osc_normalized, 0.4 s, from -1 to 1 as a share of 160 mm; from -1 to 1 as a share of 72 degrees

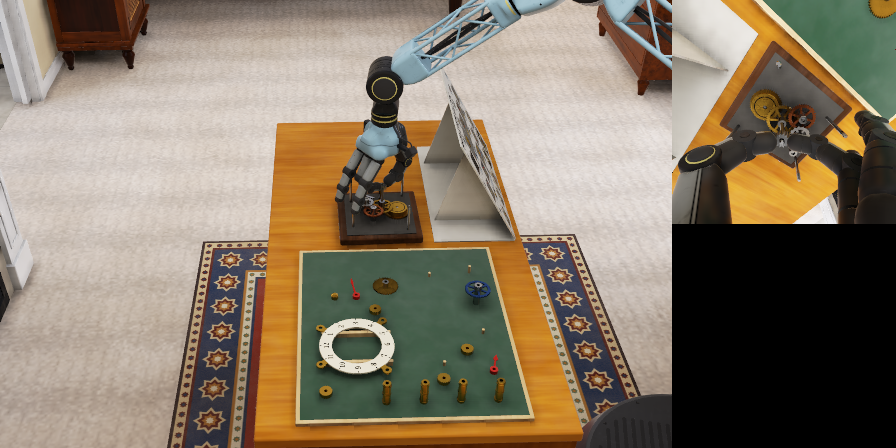R 837 -178 104, 1 2 -100, 66 75 2, 11, tips 0 -21 157, 30 100 174, 0 14 160, -30 100 174. Camera 600 1388 1205, 17 -78 -61, -98 -21 -1

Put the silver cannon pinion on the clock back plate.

[-0.001, 0.002, -0.028, 0.000, 0.000, 0.000, 1.00, 0.000, 0.000, 0.000, 0.000, 0.000, 0.000, 0.000, 0.000, 0.000, 0.000, 0.000, 0.000]
